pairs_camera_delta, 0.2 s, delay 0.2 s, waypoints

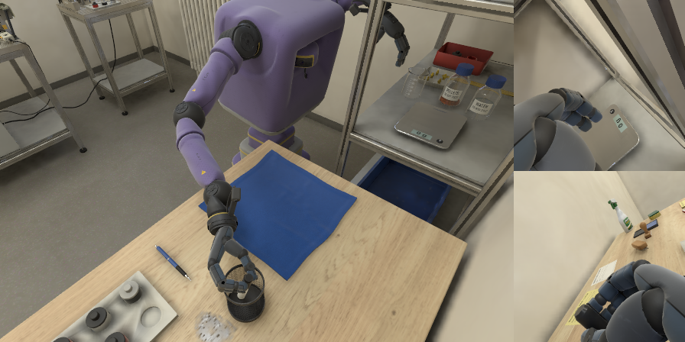R -21 208 558, 73 62 -29, -66 53 -52, 12, tips 17 26 105, 26 54 105, 7 54 105. L 376 -341 871, 3 71 70, -75 -45 49, 83, tips 17 11 104, 26 -92 107, 7 -92 107. Camera 1553, -3 -71 -70

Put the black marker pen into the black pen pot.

R: position x=+0 y=+0 z=+0 rotation rx=+0.3 ry=-0.1 rz=+0.3 grip=-12 thumb thumb_x=+0 thumb_y=-1 thumb_z=+0 index index_x=+0 index_y=+1 index_z=+0 middle middle_x=+0 middle_y=+1 middle_z=+0 | L: position x=+0 y=+0 z=-1 rotation rx=-0.1 ry=+0.0 rz=+0.0
